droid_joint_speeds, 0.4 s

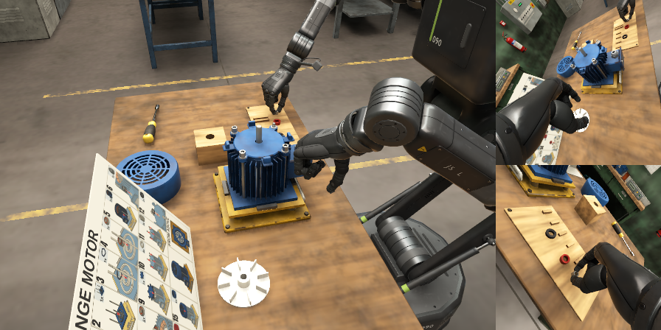R joints 74 73 -108 112 43 -27 41, 412 -303 36, 1 0 -100, 91 42 1, 1, tips 15 35 124, 16 58 125, 7 44 66, -10 41 58, -21 40 52. L joints 50 50 -25 96 82 -87 -27, 494 282 243, 0 0 -100, -57 82 0, 22, tips 15 -21 124, 15 -72 125, 6 -44 74, -10 -40 66, -21 -39 59. Torso joints 306. Base. Camera 720 756 702, -15 -76 -64, -98 20 -1

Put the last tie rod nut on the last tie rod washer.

[0.28, -0.24, 0.04, 0.12, 0.43, -0.25, -0.35, 1.00, 0.000, 0.000, 0.000, 0.000, 0.000, 0.000, 0.000, 0.000, -0.003, 0.000, 0.002, -0.002, -0.001, 0.002, -0.002, 0.00, 0.00, 0.00, 0.00, 0.00, 0.00, 0.00, 0.77, 0.000, 0.000, 0.000, 0.000, 0.000, 0.000, 0.000, 0.000, 0.000, 0.000, 0.000, 0.000, 0.000, 0.000, 0.000, 0.000, 0.000, 0.000, 0.000]
